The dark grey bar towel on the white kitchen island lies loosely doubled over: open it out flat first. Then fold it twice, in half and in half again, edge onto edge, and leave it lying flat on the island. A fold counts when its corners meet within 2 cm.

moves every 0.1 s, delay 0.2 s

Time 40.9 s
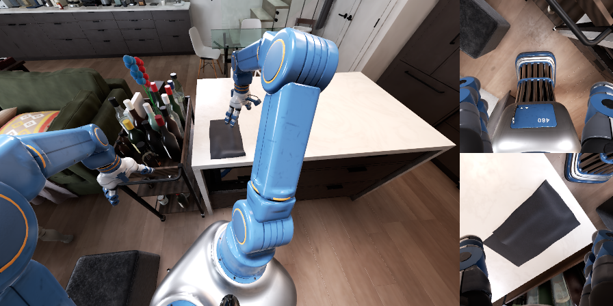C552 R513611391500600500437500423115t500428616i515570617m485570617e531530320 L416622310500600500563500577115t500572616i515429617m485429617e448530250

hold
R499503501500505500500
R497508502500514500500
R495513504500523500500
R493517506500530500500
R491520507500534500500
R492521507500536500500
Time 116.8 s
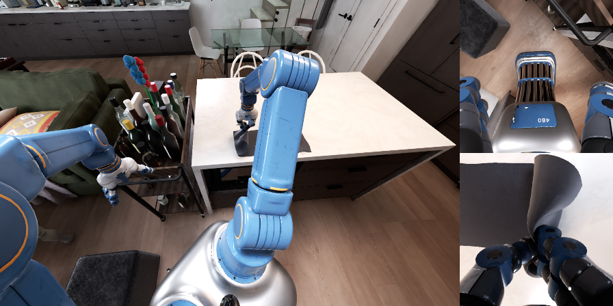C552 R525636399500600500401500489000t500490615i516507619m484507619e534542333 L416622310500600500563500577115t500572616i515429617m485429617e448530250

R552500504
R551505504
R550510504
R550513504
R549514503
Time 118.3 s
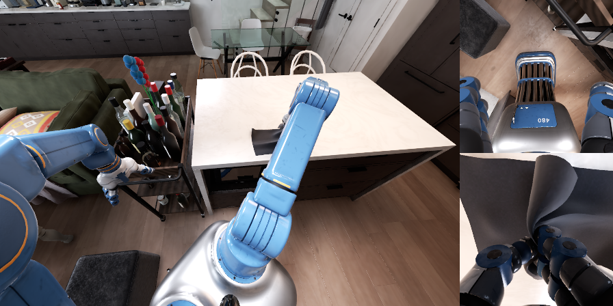C552 R583646404500600500400500490000t500490615i516507619m484507619e557560338 L416622310500600500563500577115t500572616i515429617m485429617e448530250

hold
hold
hold
hold
hold
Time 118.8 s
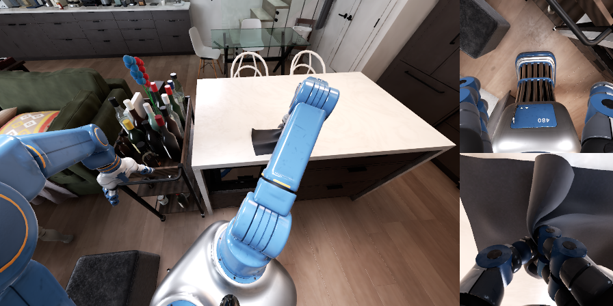C552 R583646404500600500400500490000t500490615i516507619m484507619e556560338 L416622310500600500563500577115t500572616i515429617m485429617e448530250

R506497501
R512494501
R515493501
R515492501
R514493501
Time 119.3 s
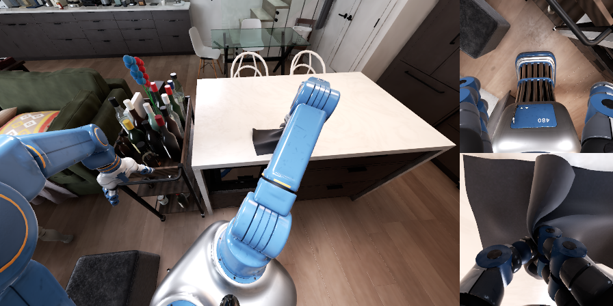C552 R586644404500600500400500490000t500490615i516507619m484507619e557561338 L416622310500600500563500577115t500572616i515429617m485429617e448530250

R512495500
R507497500
hold
hold
hold
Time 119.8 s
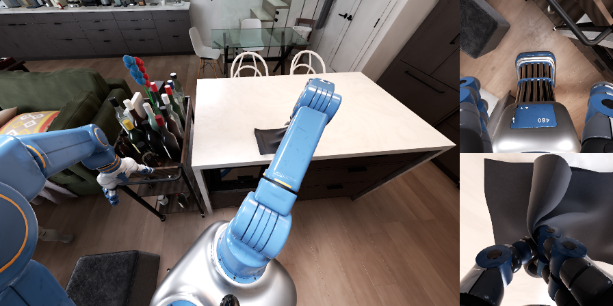C552 R592642404500600500400500490000t500490615i516507619m484507619e560564338 L416622310500600500563500577115t500572616i515429617m485429617e448530250

hold
hold
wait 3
R506506500
R512513500
R512524500500501500500
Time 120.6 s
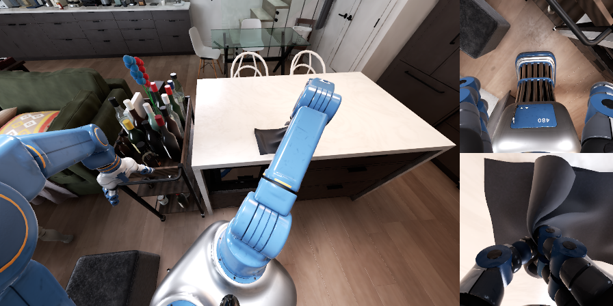C552 R592642404500600500400500490000t500490615i516507619m484507619e560563338 L416622310500600500563500577115t500572616i515429617m485429617e448530250

R509531500
R506530500
R505525500
R506521500
R506516500
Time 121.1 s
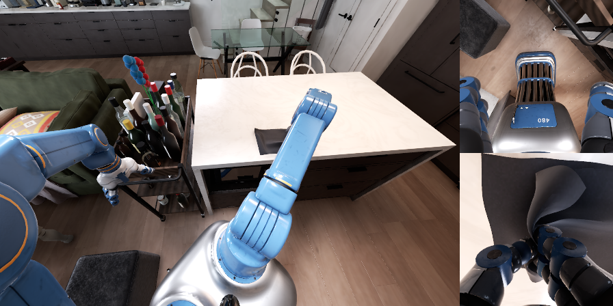C552 R597654405500600500400500491000t500490615i516507619m484507619e563573341 L416622310500600500563500577115t500572616i515429617m485429617e448530250

R503509500
hold
hold
hold
hold
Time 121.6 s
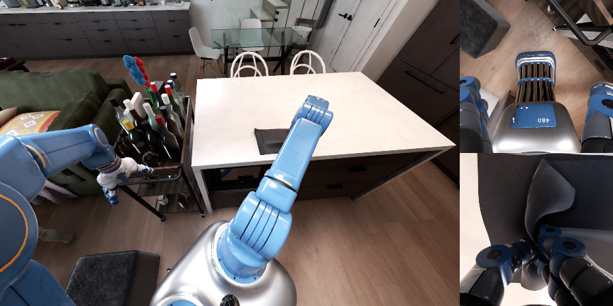C552 R599661405500600500400500491000t500490615i516507619m484507619e564579342 L416622310500600500563500577115t500572616i515429617m485429617e448530250

hold
Rt500504497i499497498m501497499
Rt500489501i499512502m501512502
Rt500475502i499525501m501524501
Rt500472502i499530499m501530499
Rt500479500m500526498
Rt500487499
Ri500510498m500510498
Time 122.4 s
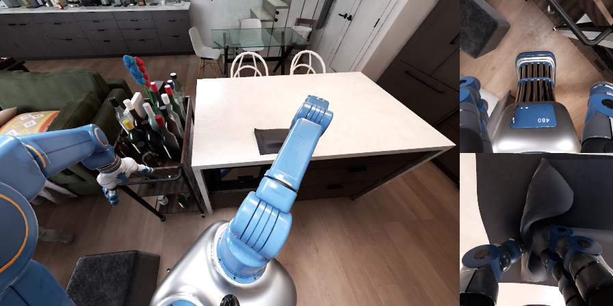C552 R599661405500600500400500491024t500474617i516520620m485520620e564579342 L416622310500600500563500577115t500572616i515429617m485429617e448530250

hold
Rt500498500
hold
hold
hold
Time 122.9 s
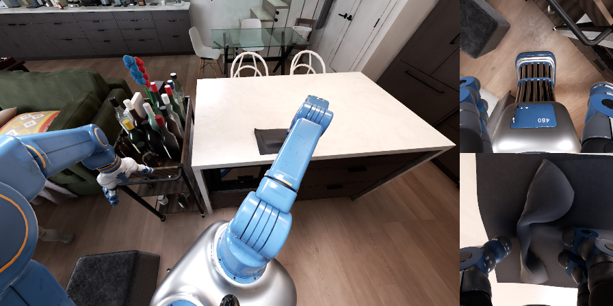C552 R599661405500600500400500491054t500461616i516537617m485538617e564579342 L416622310500600500563500577115t500572616i515429617m485429617e448530250

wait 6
R505500500
R512502501
R518503501501500499500
R520503501502500499500
R521501501504500498500
R521499502505500496500
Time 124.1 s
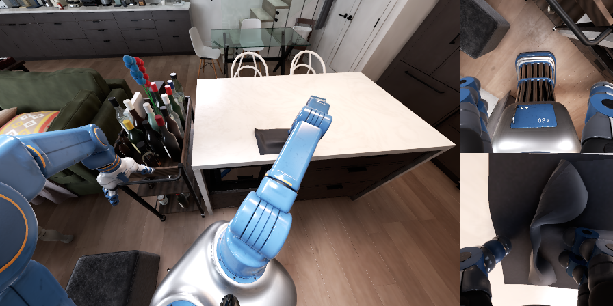C552 R604662405501600501400501491055t500461616i516538617m485538617e566583342 L416622310500600500563500577115t500572616i515429617m485429617e448530250

R521498502506500495500
R521498501506500495500
R521497501506500496500
R521496502506500496500
R517490502505500496500
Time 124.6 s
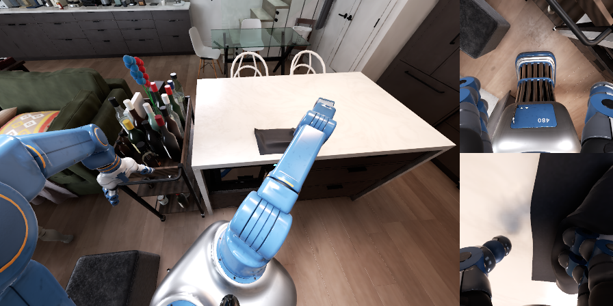C552 R615662406508599509401508491055t500461616i516538617m485538617e570585340 L416622310500600500563500577115t500572616i515429617m485429617e448530250

R510480501
R504471499
R500467497
R492468489497500502500
R482470479494500505500
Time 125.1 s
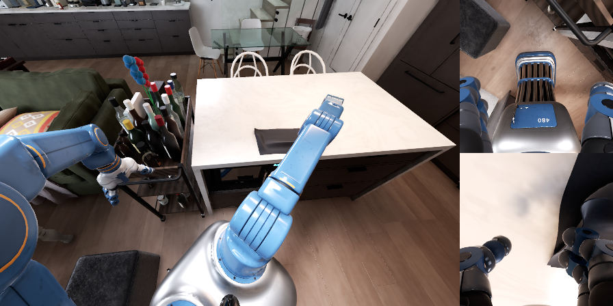C552 R622654407512598516401514492055t500461616i516538617m485538617e571581337 L416622310500600500563500577115t500572616i515429617m485429617e448530250

R476472474492500506500
R476473474492500506500
R479477476493500506500
R483481480494500505500
R489488487495500503500
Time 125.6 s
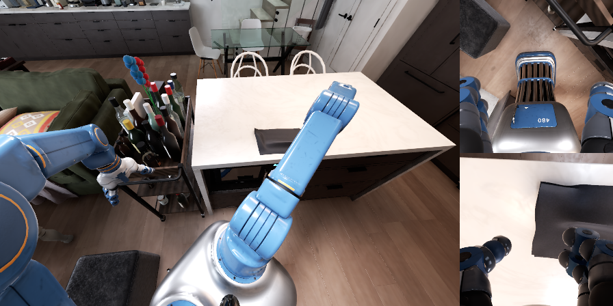C552 R613638397505600506401506491055t500461616i516538617m485538617e568562332 L416622310500600500563500577115t500572616i515429617m485429617e448530250

R495495495
hold
hold
R498501500t500501500
R485503502t500502500i500498500m500498500
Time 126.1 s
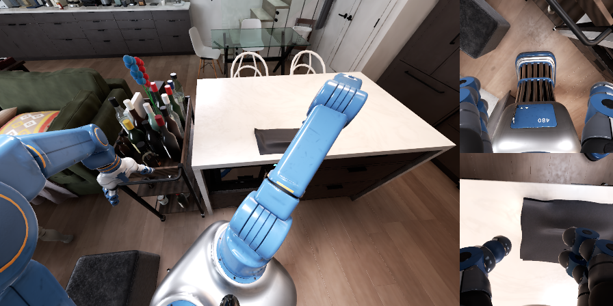C552 R608632391501600500400500491055t500461616i516538617m485538617e565556330 L416622310500600500563500577115t500572616i515429617m485429617e448530250

R470507506t500503500
R458510509
R452511510
R450512509t500505498i500496499m500496499
R450512509t500501500i500499500m500499500
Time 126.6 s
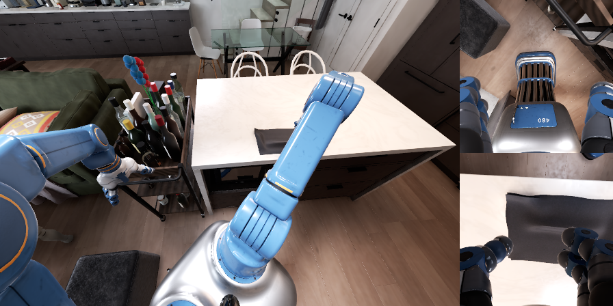C552 R597635393500600500400500491051t500463616i516536617m485537617e561552330 L416622310500600500563500577115t500572616i515429617m485429617e448530250

R450512510t500504499i500497499m500497499
R451511510t500500501i500499501m500499501
R454511509t500502500i500499500m500499500
R458510508t500505499i500496500m500496500
R464508507t500499500i499500500m500499500
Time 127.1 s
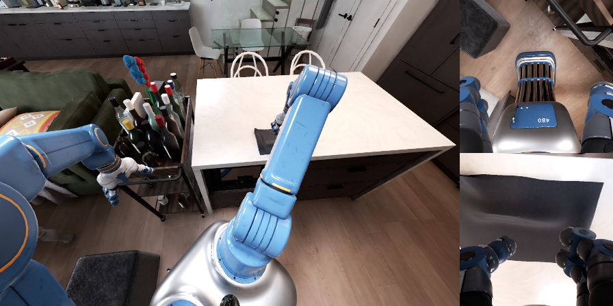C552 R569642398501600500400501491045t500466615i516534617m485534617e551549333 L416622310500600500563500577115t500572616i515429617m485429617e448530250

R472506505500501501500
R484504502i500501500
R495501501500500500500
hold
R501500500
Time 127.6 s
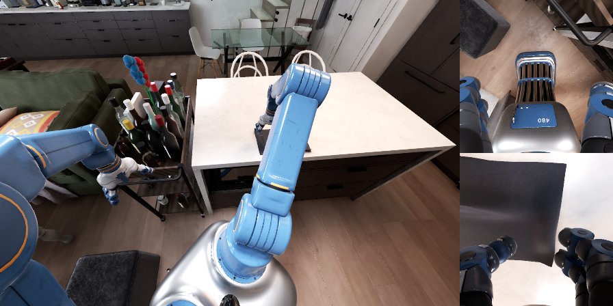C552 R552646401500600500400500492044t500466615i515533617m485533617e545550337 L416622310500600500563500577115t500572616i515429617m485429617e448530250

R502500499
R511502497500502500500
R523503494500505500500
R534505491500508500500
R542507488500509500500
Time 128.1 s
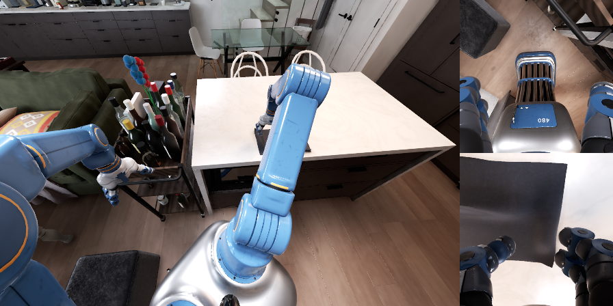C552 R554646401500600500400500493045t500465616i515533617m485533617e546550337 L416622310500600500563500577115t500572616i515429617m485429617e448530250

R546508487500510499500
R548508487500511499500
R548508487500510499500
R547508487500510499500
R541512488500509500500
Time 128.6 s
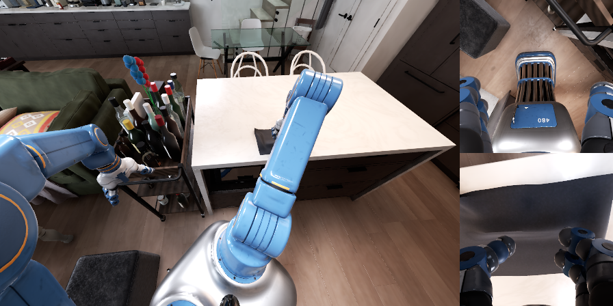C552 R576650395501600499401501510045t500465616i515533617m485533617e554553335 L416622310500600500563500577115t500572616i515429617m485429617e448530250

R533517490500507500500
R522522494
R512523497
R506520498
R503514499
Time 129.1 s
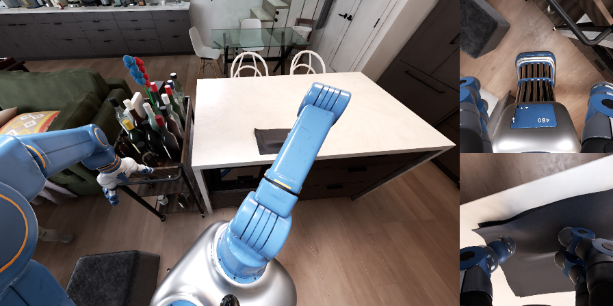C552 R596658390501600499403502524045t500465616i515533617m485533617e562561335 L416622310500600500563500577115t500572616i515429617m485429617e448530250

R501507499
hold
hold
R500501500500501500500
hold
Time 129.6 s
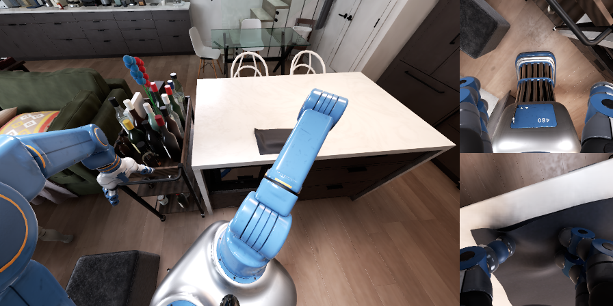C552 R598665389502600499403502524045t500465616i515533617m485533617e564565336 L416622310500600500563500577115t500572616i515429617m485429617e448530250

R500501500
R500502500
Ri500501501
Ri499501501
Rm500501500
Rt500500501
hold
R501502500t500494501i499507501m500505500
R503502499t500487500i499514500m500511500
R505502498t500479499i499522500m500516500
R506502499t500474497i499529498m500518500
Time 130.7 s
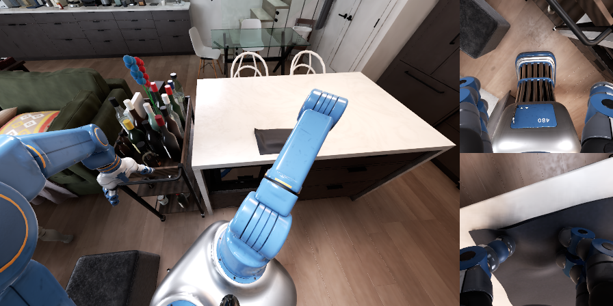C552 R598665389502600499403502525048t500464616i515534617m485535617e564565337 L416622310500600500563500577115t500572616i515429617m485429617e448530250

R505502499t500486499i500528497
R504503499t500494500i500524496
R504502499t500501501
R505501499m500502500
R505501499t500502500i500496501
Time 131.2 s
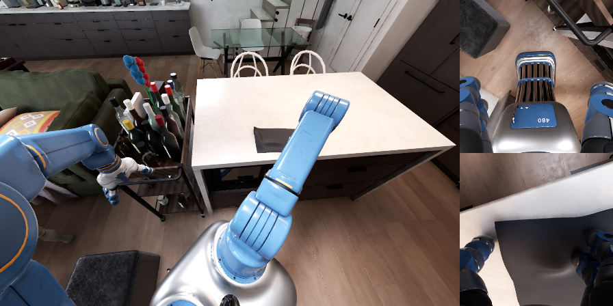C552 R601665389501600499403501525094t500442616i515564615m485554617e565566336 L416622310500600500563500577115t500572616i515429617m485429617e448530250

R503501499i500488503
Ri500487503
R500501500500500499500i500490502
Ri501492501
R501502500i500492501m500498500
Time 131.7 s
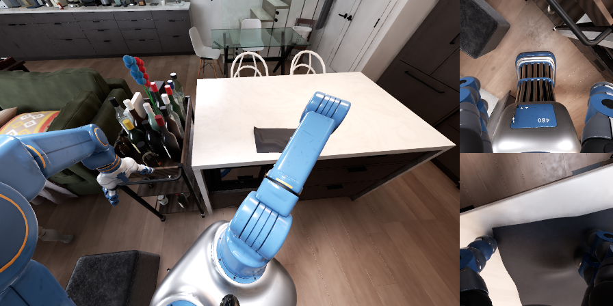C552 R602665388501600499403501525092t500444616i515561616m485556617e566567336 L416622310500600500563500577115t500572616i515429617m485429617e448530250

Ri500492501
R501501499t500502500m500497500
R501493499t500508500i500490501m500493500
R501481500500500500500t500512500i500486501m500488500
R495468502501499500500t500512500i500487500m500487500
R487462503501498501500t500512500i500488500m500488500
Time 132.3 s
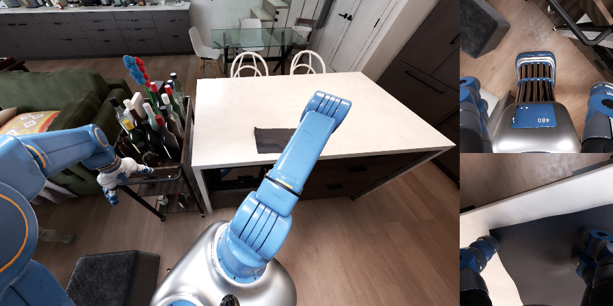C552 R602663388501600499403502525082t500448616i515552617m485552617e566566335 L416622310500600500563500577115t500572616i515429617m485429617e448530250

R473471507500495501500t500512500i500488500m500488500
R459486511499492500500t500502500i500499500m500499500
R452494513499491500500t500501500i500499500m500499500
R451495513500491500500t500503500i500496500m500496500
R452495513500490500500i500497500m500497500
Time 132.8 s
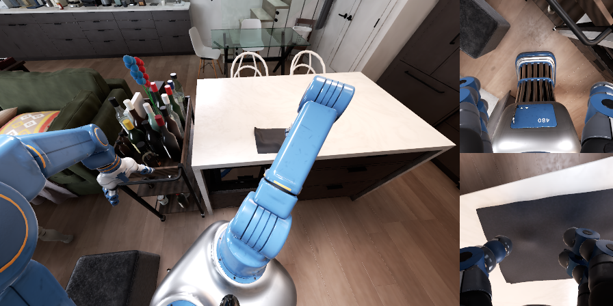C552 R588650392501600500401501516055t500461616i515539617m485538617e560555333 L416622310500600500563500577115t500572616i515429617m485429617e448530250

R452495513500490500500t500501500i500499500m500499500
R454495513500491500500t500501500i500499500m500499500
R458496511500492500500t500504499i500497499m500497499
R464497509500494501500t500501500i500499500m500499500
R471497507500495501500t500502500i500499500m500499500
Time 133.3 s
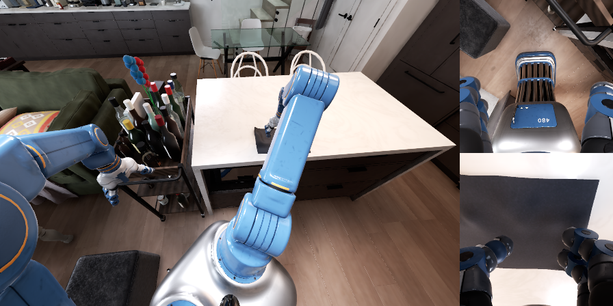C552 R562647399501600500400501498051t500463616i515537617m485537617e549550335 L416622310500600500563500577115t500572616i515429617m485429617e448530250

R482498505500497500500t500505499i500496500m500496500
Rt500500501i500500501m500501500
Rt500503500i500497500m500497500
Rt500498500i500499500m500499500
Ri500499500m500499500
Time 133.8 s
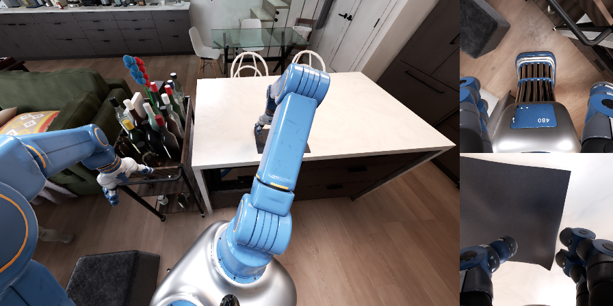C552 R552646401501600500400501492045t500467616i515534617m485534617e545550337 L416622310500600500563500577115t500572616i515429617m485429617e448530250

R496507501t500498500
R491516503500501500500
R488523504500503500500
R486527505500504500500
R489527503
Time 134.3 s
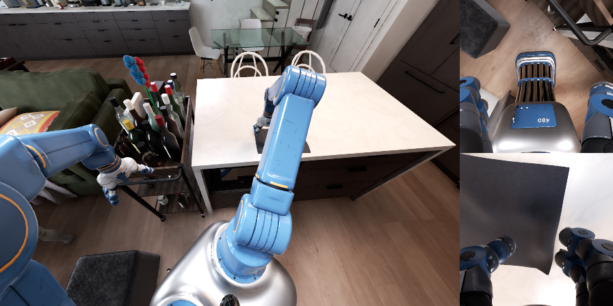C552 R549651402501600500400501493046t500465616i515534617m485533617e544552338 L416622310500600500563500577115t500572616i515429617m485429617e448530250

R493525502500501500500
R497520501
R499514500
R501507499
hold
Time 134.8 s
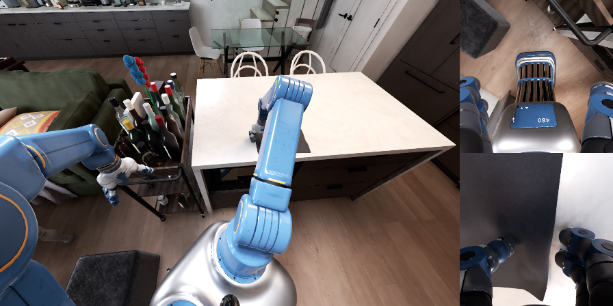C552 R545664404501600499400501497046t500465616i515534618m485533617e542560344 L416622310500600500563500577115t500572616i515429617m485429617e448530250

hold
hold
hold
R500501500
R500502500
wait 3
Rt500504500i500495500m500496500
R502502500
R504502500t500504500i500495500m500496500
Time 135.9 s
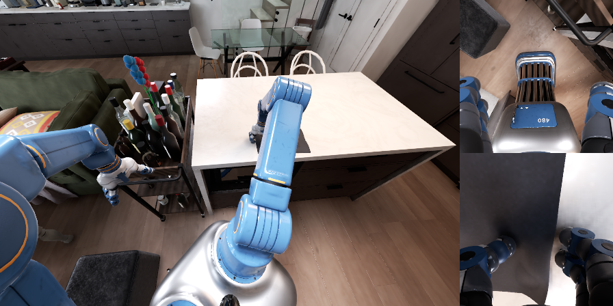C552 R545665404501600500400501497045t500465616i515534618m485533617e542561345 L416622310500600500563500577115t500572616i515429617m485429617e448530250

R504502500500500501500t500504500i500494500m500496500
R504502500t500504501i500495500m500496501
R504502500t500504501i500494500m500496501
R504502500500500501500t500504501i500494500m500495500
R504502500t500504501i500494500m500494500
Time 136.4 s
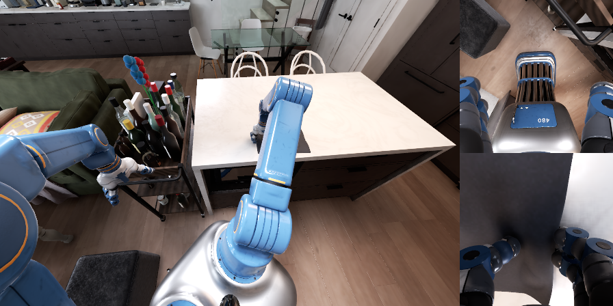C552 R547665404501600500400501497034t500471615i515527618m485529617e543561345 L416622310500600500563500577115t500572616i515429617m485429617e448530250

R504502500500500501500t500504500i500494499m500494499
R504503500t500505500i500493499m500494500
R504503499t500505500i500493499m500494500
R504503499t500504500i500494499
R504503499t500504500i500494499m500494499
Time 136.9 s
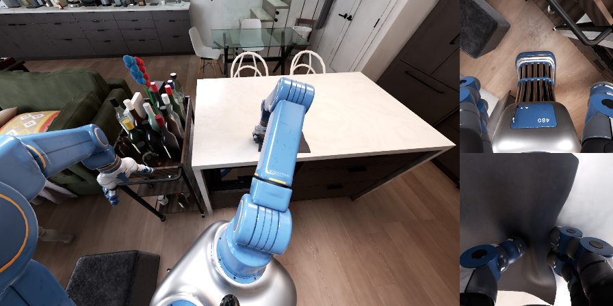C552 R549665404500600500400500497022t500478616i515522618m485522618e544561344 L416622310500600500563500577115t500572616i515429617m485429617e448530250

R504503499t500504500i500494499m500493499
R504503499500500501500t500504501i500494502
R504503499t500503501i500494503m500493502
R505503499t500503501i500493502m499493502
R506504500t500504501i500494500m499492501
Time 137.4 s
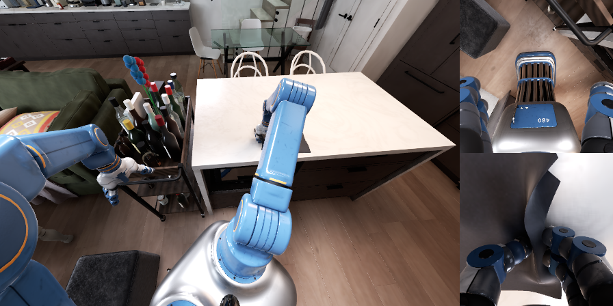C552 R551665404500600501400500497008t500484615i515514618m485516618e545562344 L416622310500600500563500577115t500572616i515429617m485429617e448530250

R505505500t500506500i500494498m499492499
R504504499499500500500t500506500
Rt500504499m499497499
Rt500502499i500501500
R501504499t500505497i500497499m500493498
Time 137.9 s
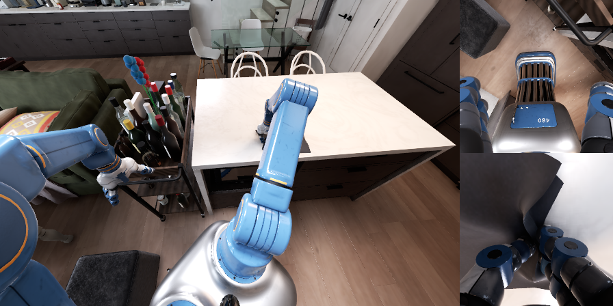C552 R553664404499600500400499497000t500488617i515509620m485512621e546562344 L416622310500600500563500577115t500572616i515429617m485429617e448530250

Rt500509494i500494497m500490495
Rt500511493i500492496m500488494
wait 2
R503496499
R506487499
R509478501500500499500
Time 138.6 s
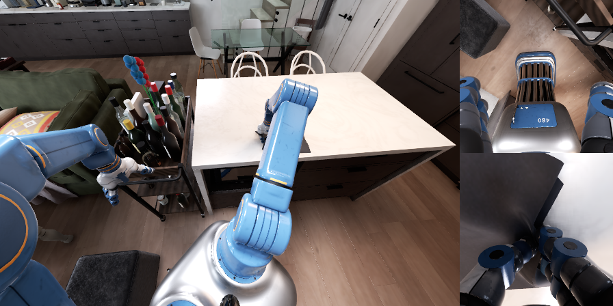C552 R553664404499600500400499497000t500490616i515508620m484512621e546562344 L416622310500600500563500577115t500572616i515429617m485429617e448530250

R511473500
R514472500
R515477500
R510487500
hold
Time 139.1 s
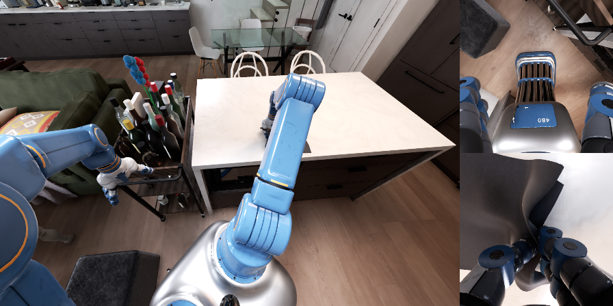C552 R558653404500600500400500497000t500490616i515508620m485511621e548556340 L416622310500600500563500577115t500572616i515429617m485429617e448530250

R500499500
hold
hold
hold
hold
hold
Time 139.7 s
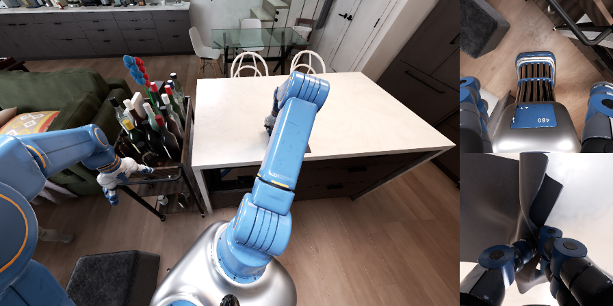C552 R560650404500600500400500497000t500490616i515508620m485511621e548555339 L416622310500600500563500577115t500572616i515429617m485429617e448530250

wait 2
R503499500
R517493500
R532488501
R542490501
R546496501
R544504501
R539510501
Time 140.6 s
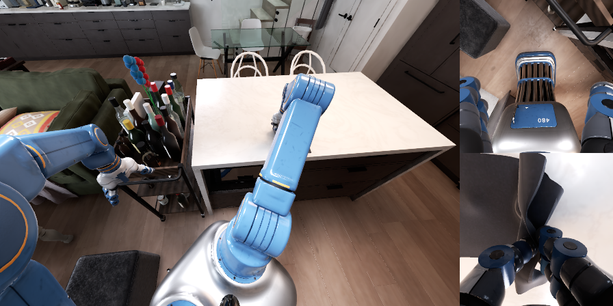C552 R572646405500600500400500497000t500490616i515508620m485511621e553557338 L416622310500600500563500577115t500572616i515429617m485429617e448530250

R531512501
R524510501
R514506500
hold
hold
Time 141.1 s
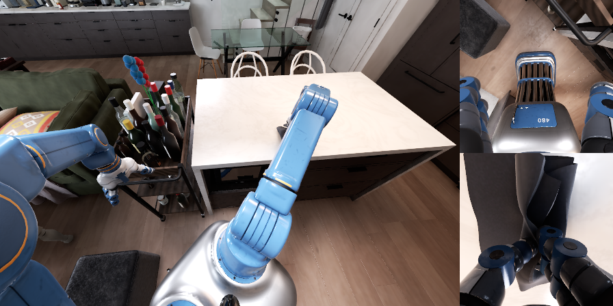C552 R591651405500600500400500497000t500490616i515508620m485511621e561569340 L416622310500600500563500577115t500572616i515429617m485429617e448530250

hold
hold
hold
R511504501
R521508501
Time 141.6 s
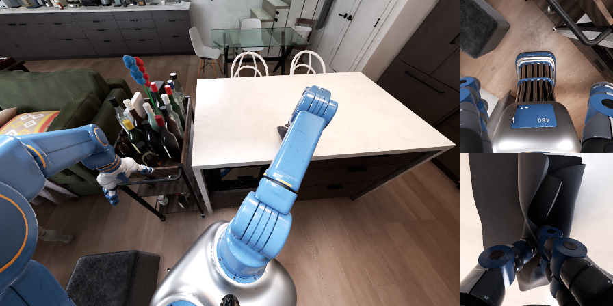C552 R593651405500600500400500497000t500490616i515508620m485511621e561569340 L416622310500600500563500577115t500572616i515429617m485429617e448530250

R524512501
R521514501501501499500
R517514501
R513512500
R507508500
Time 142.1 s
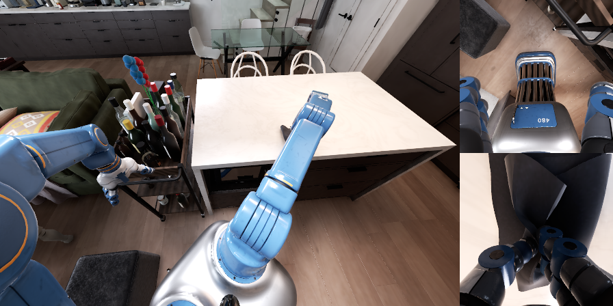C552 R603657406500600500400500498000t500490616i515508620m485511621e565579341 L416622310500600500563500577115t500572616i515429617m485429617e448530250

R503503500
hold
hold
hold
hold
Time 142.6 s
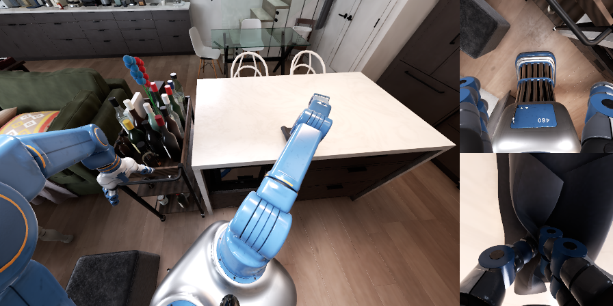C552 R605659406501600500400501498000t500491616i515508620m485511621e567585342 L416622310500600500563500577115t500572616i515429617m485429617e448530250

R498500500
R495500500
R494500500
R495500500
R497500499
hold
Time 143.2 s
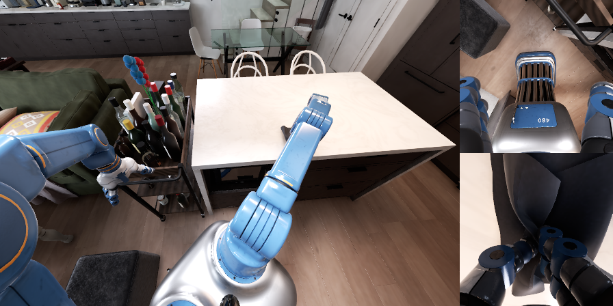C552 R604659406501600500400501498000t500491616i515508620m485511621e566583342 L416622310500600500563500577115t500572616i515429617m485429617e448530250

R500500500
hold
hold
Rm500489495
Rt500503497i500498499m500495498
Rt500486500i500514501m500511500
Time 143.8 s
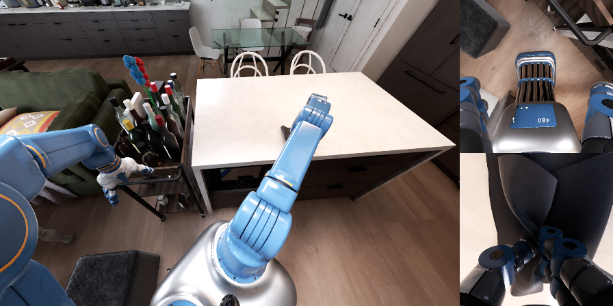C552 R603660406501600500400501498000t500491616i515508620m485511621e566582341 L416622310500600500563500577115t500572616i515429617m485429617e448530250

Rt500475501i500526499m500524498
Rt500472500i500528497m500528496
Rt500479500m500523497
Rt500487499
Ri500509499m500508499
